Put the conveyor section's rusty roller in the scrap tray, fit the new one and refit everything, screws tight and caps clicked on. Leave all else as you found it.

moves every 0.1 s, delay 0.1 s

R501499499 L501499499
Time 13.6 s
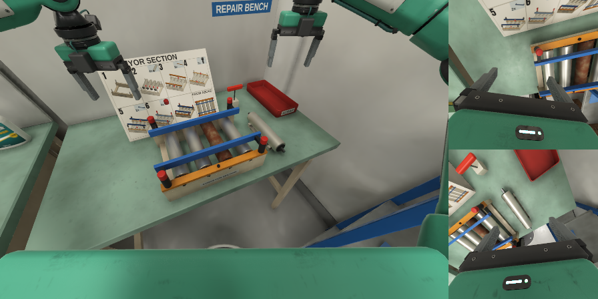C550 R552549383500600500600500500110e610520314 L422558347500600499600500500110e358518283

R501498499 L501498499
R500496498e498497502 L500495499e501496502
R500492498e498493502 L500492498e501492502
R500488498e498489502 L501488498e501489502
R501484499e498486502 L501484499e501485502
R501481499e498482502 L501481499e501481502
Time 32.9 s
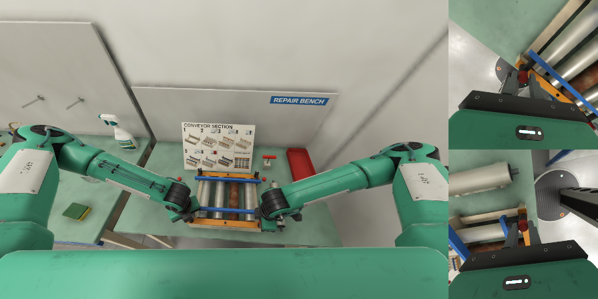C550 R539671295500600500493500400021e624583308 L460671300500600500590500544021e380574315

hold
hold
R500491499 L500491499
R500483500 L500483499
R502476502500499500500e505482502 L498476499
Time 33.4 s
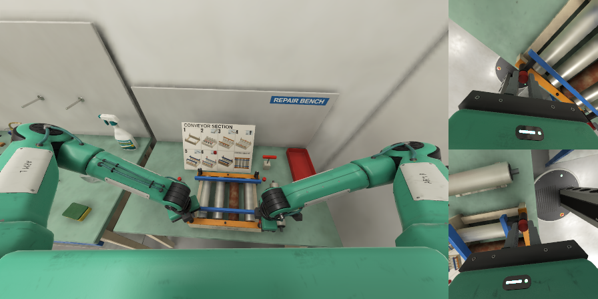C550 R539669295500600500493500400021e624583307 L461669300500600500590500544021e380573315

R506477506500497500500e507478500 L495477499
R511487515500494500500 L492486499
R516501524500491500500 L491497500
R523511533500488500500 L490504500
R527516540500486500500 L489507501
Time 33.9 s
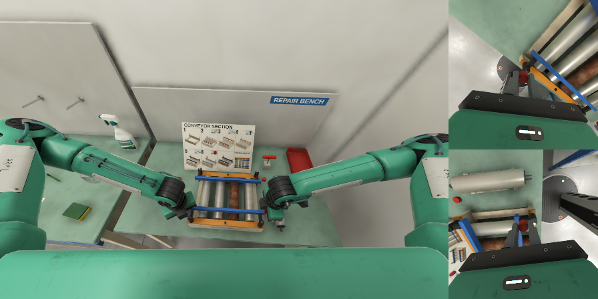C550 R545664303500600500503500400021e629574306 L457663300500600500590500544021e376567314

R529518542500485500500e510488493 L483515501e482512483
R530518543501485500500e506489496 L474523502e473519473
R528517542501485500500 L466531502e470523466
R528517542501484499500 L463535503e474518468
R529518543500484499500 L462537503e477517468
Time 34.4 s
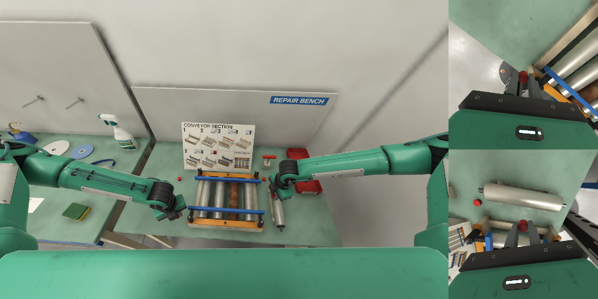C550 R560673326500600500530500405021e634568302 L445674302500600499590500544021e365574303

R530519543500484500500 L462537504e480515469
R529518542501485500500 L464537503
R527517540501485500500 L467536503
R521513532501488500500 L477533501
R516510522500492500500 L488529500
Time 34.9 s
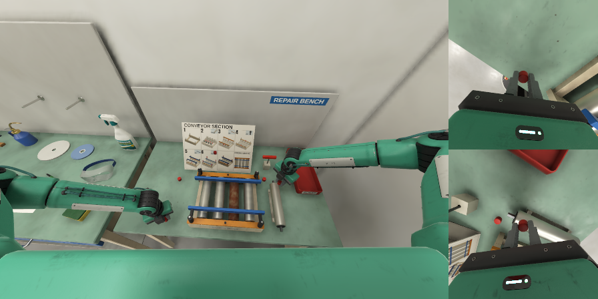C550 R575684348500600500555500417021e632569304 L426694304500600500590500544021e355581288

R510507513500495500500 L496522499
R506504507501497500500 L500515499
R504504504501497500500 L501507499
R503505504
R503509505500498500500 L500500499
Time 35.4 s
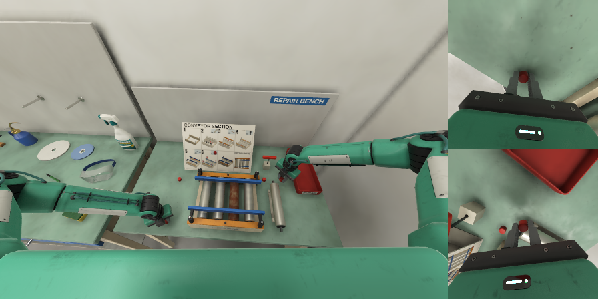C550 R580687355500600500562500422021e630571305 L424703304500600500590500544021e357586288

R504512506500498500500 Le502499504
R504512504500498500500
R503512503
R502519503500499500500
R502525503501498500500
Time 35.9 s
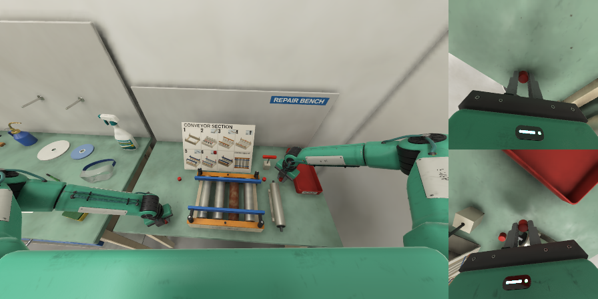C550 R582694357500600500564500423021e628575307 L424703304500600500590500544021e357586289

R501523501
R500516499
R500508499
hold
hold
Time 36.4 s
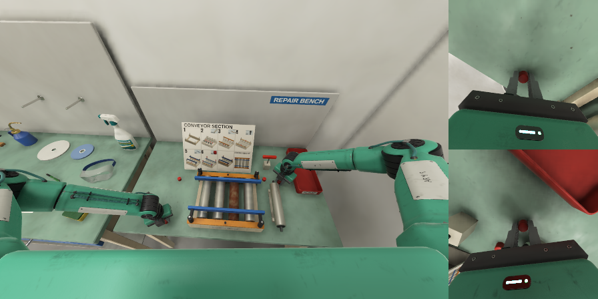C550 R582703358500600501565501424021e625581308 L425703304500600500590500544021e357586289

hold
R500501499499500500519 L500500499500500500519
hold
hold
R500498498
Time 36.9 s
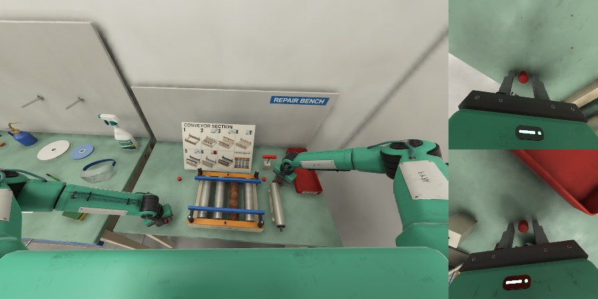C550 R582703358500600500565500424040e624582308 L424703304500600500590500544040e357586289

R500493498 L500495499
R501486499 L500488499e494498492
R500477500500505500500 L502477501501502500500e492496489
R498470502500514500500e506482500 L505467501500504500500e492487494
R497470504500522500500 L513462506500510500500
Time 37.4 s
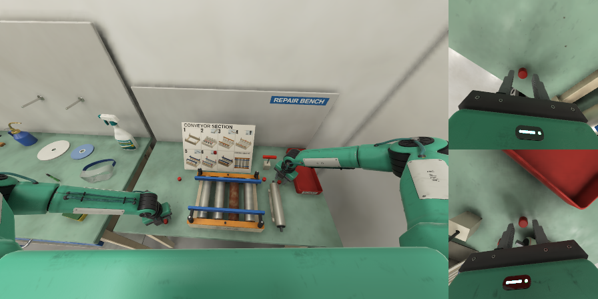C550 R582696358500600500561500421040e626578307 L425696304500600500591500542040e355585286

R497476507500528500500 L523463512500517500500
R496483508500531500500 L531465517500523500497
R496487507500532500500 L535466520500527501500
R496488506500532500500 L538469520500529501500e526485538
R496489507500533500500 L539473520500529500500e531485539
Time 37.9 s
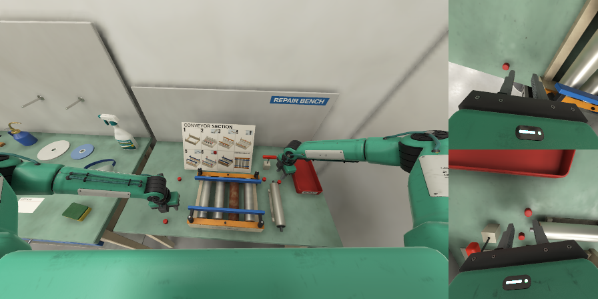C550 R580686362500600500512500401040e628573307 L439678312500600500600500506037e359577295

R495489507500533500500 L540479520501530500497e534487538
R495489507500532500500 L539486521501530500500e538490536
R495489507500532500497 L539492521500530500500
R496490506500532500500e495496505 L540496522500531500500
R496490506500532500500 L540498521500530500497
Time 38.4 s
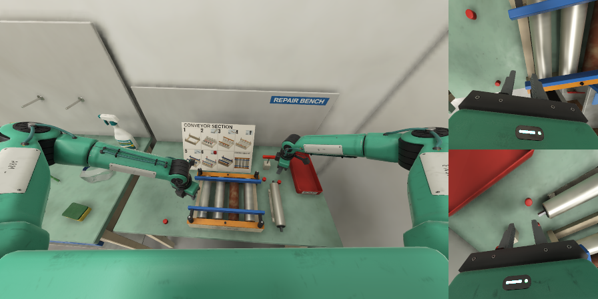C550 R577681366500600500454500411037e627571308 L460670324500600500588500452034e377571314

R495489507500532500500 L540499521501530500500
R495488507500533500500 L540499521501531499500
R495489506500532500500 L539499521500531499500e541497519
R495489506500532500500 L539499521500530500496e542498517
R495489507500533500500 L539499521501530500500e543499515
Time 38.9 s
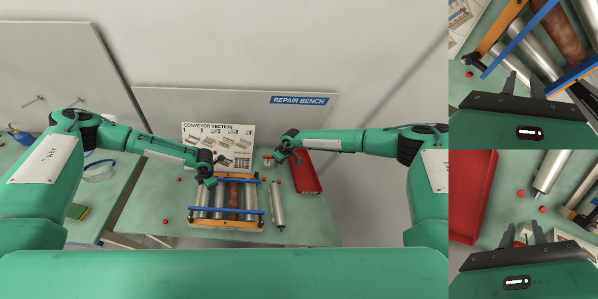C550 R575676370500600500412500453037e625569310 L481670336500600499548499412026e398569326

R495489507500532500500 L538499521501530500500
R495490506500532500500 L537499521501530500500
R495489506500532499500e492495507 L532499517501525499500
R495489506500531499500 L523499512501518499500
R494491505500525500500 L513498507501511500500
